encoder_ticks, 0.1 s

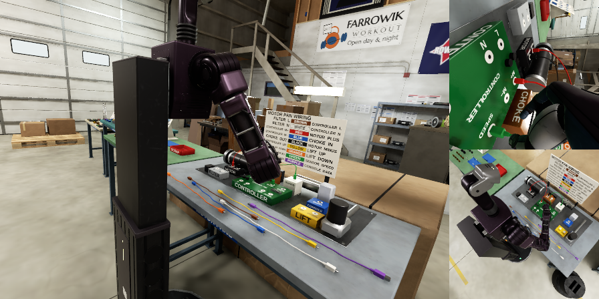R joints 16 26 -42 96 26 -37 -50, 506 -55 106, 65 -14 -74, 21 98 0, 14, tips 12 21 104, 13 58 105, 6 37 57, -9 35 50, -18 34 45. Torso joints 883. Base. Camera -333 -679 463, 63 74 -24, 77 -64 8
2234,2350,1572,3142,2342,1622,1475,14,12,21,104,13,58,105,6,37,57,-9,35,50,-18,34,45,883,0,0,2048

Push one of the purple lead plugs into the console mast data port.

2240,2326,1624,3225,2323,1449,1581,14,12,21,104,13,60,105,5,37,60,-9,34,52,-18,33,48,883,0,0,2048
